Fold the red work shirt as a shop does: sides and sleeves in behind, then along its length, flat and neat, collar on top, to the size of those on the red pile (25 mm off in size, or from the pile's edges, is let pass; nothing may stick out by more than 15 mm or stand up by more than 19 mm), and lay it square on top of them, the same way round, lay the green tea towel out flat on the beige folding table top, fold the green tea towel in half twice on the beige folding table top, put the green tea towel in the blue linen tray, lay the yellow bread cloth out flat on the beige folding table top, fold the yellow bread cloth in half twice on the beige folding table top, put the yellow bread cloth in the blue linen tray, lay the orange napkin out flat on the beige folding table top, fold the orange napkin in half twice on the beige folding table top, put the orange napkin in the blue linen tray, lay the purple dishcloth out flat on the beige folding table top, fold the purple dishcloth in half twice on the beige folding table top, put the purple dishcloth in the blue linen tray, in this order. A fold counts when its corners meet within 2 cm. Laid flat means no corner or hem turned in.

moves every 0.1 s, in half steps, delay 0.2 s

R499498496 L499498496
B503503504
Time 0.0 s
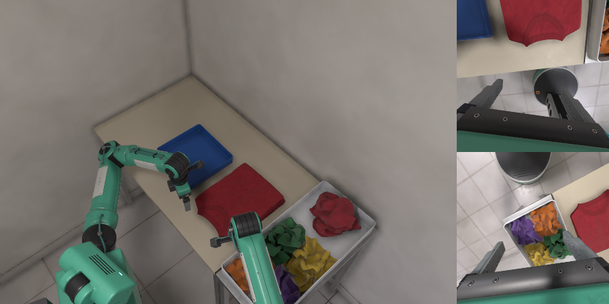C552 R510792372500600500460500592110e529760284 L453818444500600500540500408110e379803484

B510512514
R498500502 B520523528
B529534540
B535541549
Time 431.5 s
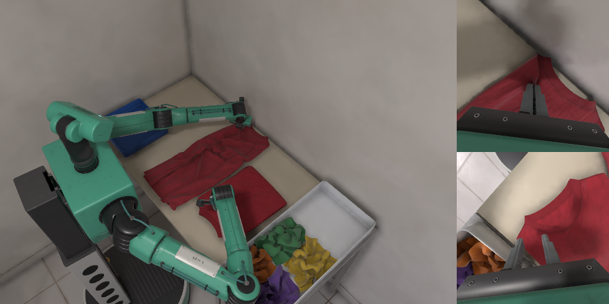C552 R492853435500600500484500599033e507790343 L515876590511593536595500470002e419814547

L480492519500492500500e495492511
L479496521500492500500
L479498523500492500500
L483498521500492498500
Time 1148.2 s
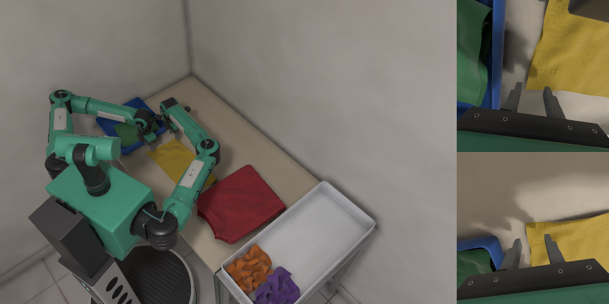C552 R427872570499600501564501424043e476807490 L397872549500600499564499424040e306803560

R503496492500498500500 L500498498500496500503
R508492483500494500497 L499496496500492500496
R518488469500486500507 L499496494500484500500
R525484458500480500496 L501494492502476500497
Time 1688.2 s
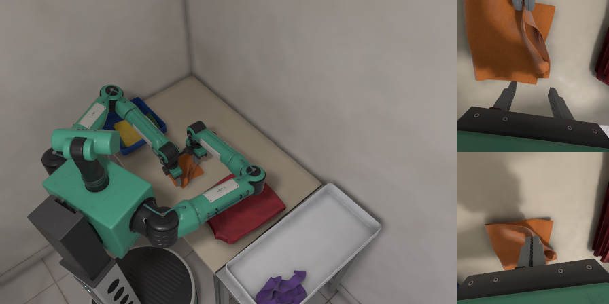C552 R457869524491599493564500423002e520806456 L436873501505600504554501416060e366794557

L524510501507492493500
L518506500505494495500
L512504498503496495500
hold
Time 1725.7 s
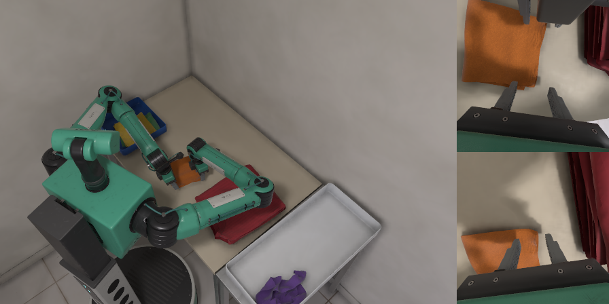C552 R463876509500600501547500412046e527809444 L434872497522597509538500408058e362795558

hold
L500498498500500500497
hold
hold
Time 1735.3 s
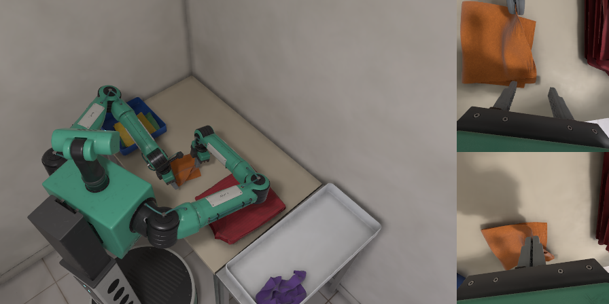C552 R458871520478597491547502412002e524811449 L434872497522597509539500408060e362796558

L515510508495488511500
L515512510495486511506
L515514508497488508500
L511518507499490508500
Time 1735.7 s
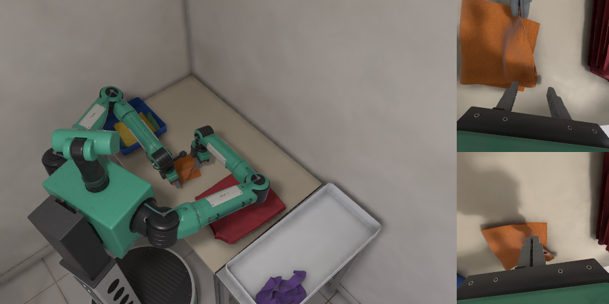C552 R458871520478597491547502412002e524811449 L437874499515599508546500411052e365797557

L509520505
L506522503503498504500
L505520503504500501500
L502518502504500501500
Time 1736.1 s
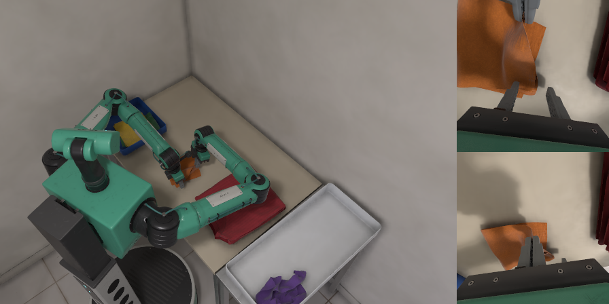C552 R458871520478597491547502412002e524811449 L439878500510599507551501414052e368798556

L502512502504500501500
L500506500
L500502498
hold
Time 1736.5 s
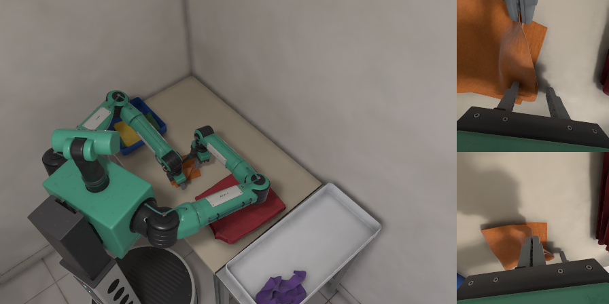C552 R458871520478597491547502412002e524811449 L440882501508599510551505414052e370800555

hold
hold
hold
L498498500500500500496
L496498503
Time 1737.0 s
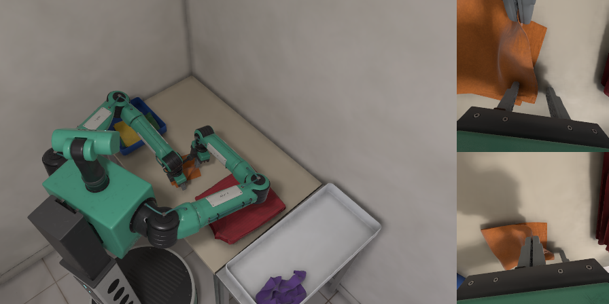C552 R458871520478597491547502412002e524811449 L440882501508599511551505414052e371800555

L496500503500500500495
L496500503498500498500
L496500503498500498495
L494498503
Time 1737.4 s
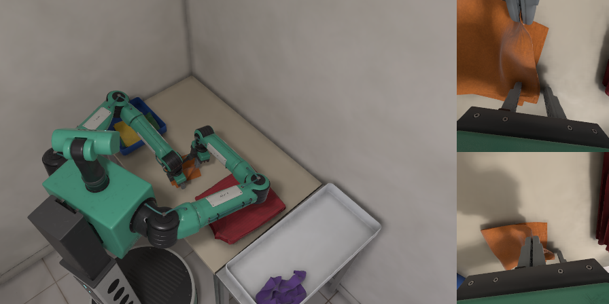C552 R458871520478597491547502412002e524811449 L440882502508599510551504414042e370800555

L494500503502500500496
L497500505
L497500505500500502495
L497500505500500502500
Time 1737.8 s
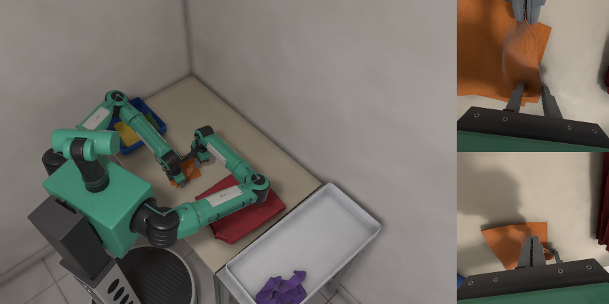C552 R458871520478597491547502412002e524811449 L439882502509599510551505414033e369800556

L497500505502500502495
L495500505
L495500505502500500496
L497500505502500500500
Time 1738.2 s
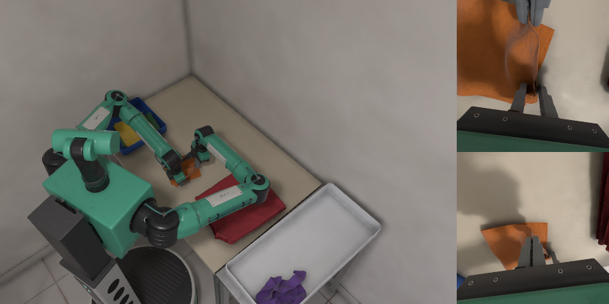C552 R458871520478597491547502412002e524811449 L439882503507599511551506414024e368800556

L496500503502500502497
hold
hold
hold
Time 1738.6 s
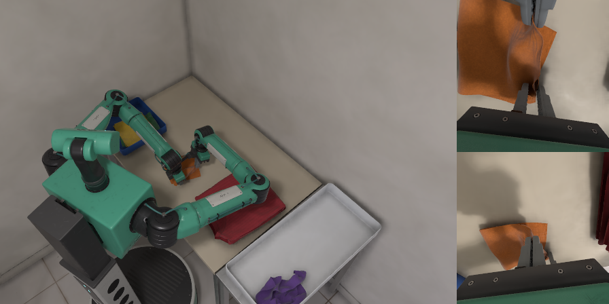C552 R458871520478597491547502412002e524811449 L438882504507599512551507414017e368799556

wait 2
L498500500498500498496
L496498501494500497500
L496498501491500495494
L496500501493500495500
L496498503495500495497
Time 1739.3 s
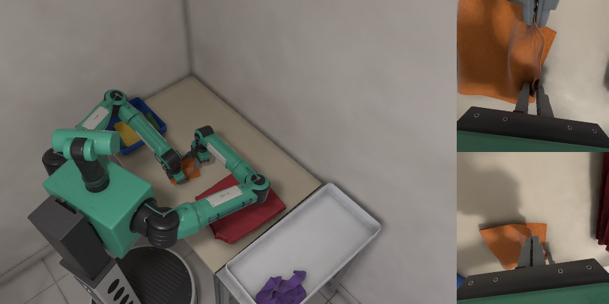C552 R458871520478597491547502412002e524811449 L438882505508599509551504414010e365800557

L498498502
L498500502498500500497
L498500502
L496498503500500500500
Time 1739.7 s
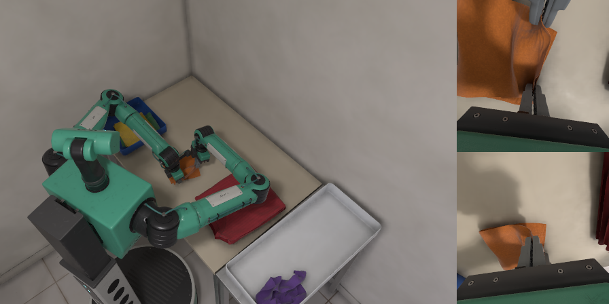C552 R458871520478597491547502412002e524811449 L438882505511599506551500414002e363800557

L496498503
hold
L498500500
hold
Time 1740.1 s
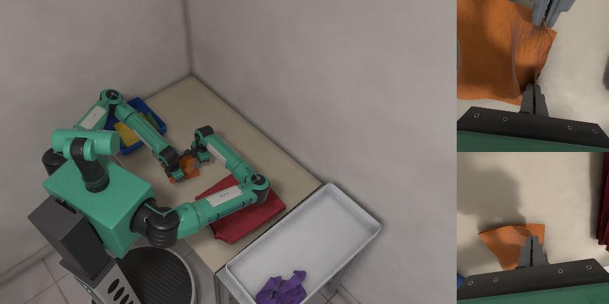C552 R458871520478597491547502412002e524811449 L437882506510599506551500414002e362800558

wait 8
L498496500
L496494503
L497490505
L495486507
L495480509
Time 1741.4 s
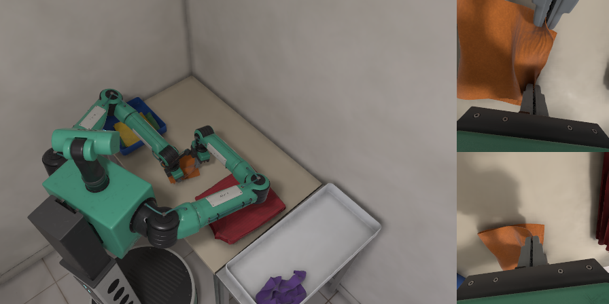C552 R458871520478597491547502412002e524811449 L437882506510599506551500414002e362800558

L493478509
L493478511
L493480511
L493482509
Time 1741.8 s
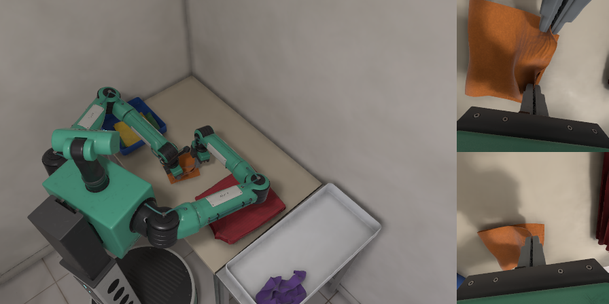C552 R458871520478597491547502412002e524811449 L436878508510599506551500414002e360797559

L493482507
L497486505
L499492504
hold
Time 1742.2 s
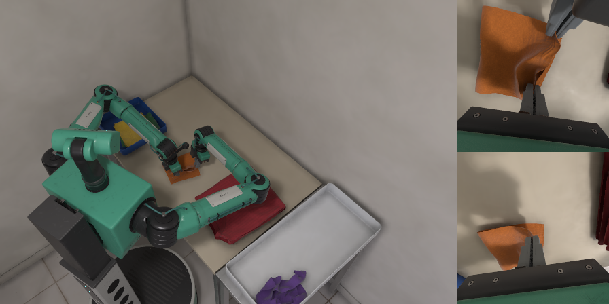C552 R458871520478597491547502412002e524811449 L435875511510599506550500414002e357795559

L498498500
hold
hold
R496496503 L496496501
R493494507 L493494507500502500500e490490503
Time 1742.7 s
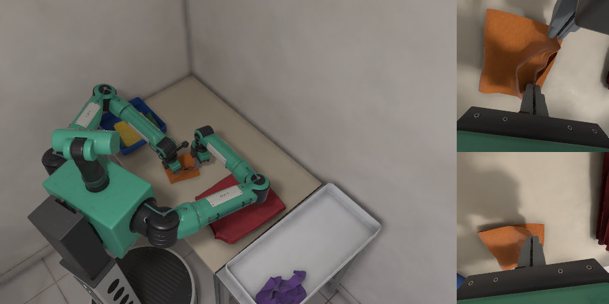C552 R458871520478597491547502412002e524811449 L435874511510599506551500414002e356794560

R488492516500502498500e489494520 L490490515502506498500
R485490524501502496500 L485486522502508498500
R480486533503502495500 L479480527502508498500
R476488534501504494500 L476480530502508498500
